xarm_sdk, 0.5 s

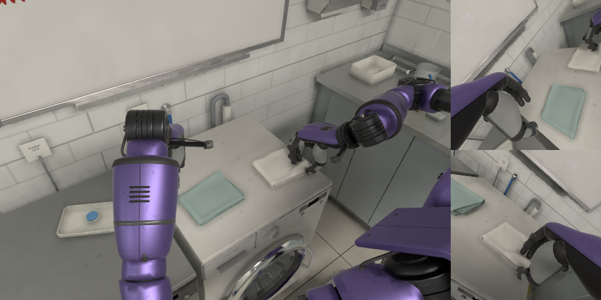R 603 7 33, 11 0 -99, 99 2 11, 42, tips 27 50 217, 41 119 219, 11 119 218, -17 71 114, -37 69 103. L 720 499 173, 0 0 -100, -86 50 1, 69, tips 26 -35 217, 42 -130 219, 11 -130 219, -17 -70 115, -38 -69 104. Camera 60 766 898, 61 -43 -67, -57 -82 1
right.set_servo_cartesian([602.8, 6.7, 33.3, 173.7, 0.1, 91.0])
right.set_gripper_position(212)
right.move_thumb(26.9, 50.5, 216.6)
right.move_index(41.1, 118.5, 218.6)
right.move_middle(10.9, 118.6, 218.0)
right.move_ring(-17.3, 70.6, 113.8)
right.move_little(-37.3, 68.7, 102.6)
left.set_servo_cartesian([719.9, 499.4, 173.2, 179.7, 0.1, -120.1])
left.set_gripper_position(350)
left.move_thumb(26.1, -34.5, 217.0)
left.move_index(41.5, -129.8, 219.2)
left.move_middle(10.7, -130.1, 218.8)
left.move_ring(-17.0, -70.4, 115.1)
left.move_little(-37.5, -68.7, 104.0)

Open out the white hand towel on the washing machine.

right.set_servo_cartesian([609.9, 5.0, 36.7, 180.7, 0.2, 93.6])
right.set_gripper_position(0)
right.move_thumb(29.2, 81.8, 208.6)
right.move_index(39.7, 99.2, 214.6)
right.move_middle(10.1, 100.3, 213.1)
right.move_ring(-17.2, 71.6, 103.9)
right.move_little(-35.7, 70.8, 94.4)
left.set_servo_cartesian([720.1, 499.3, 173.3, 179.7, 0.1, -120.1])
left.set_gripper_position(351)
left.move_thumb(25.8, -34.3, 217.0)
left.move_middle(10.6, -130.2, 218.8)
left.move_ring(-17.1, -70.8, 114.9)
left.move_little(-37.2, -68.7, 104.0)
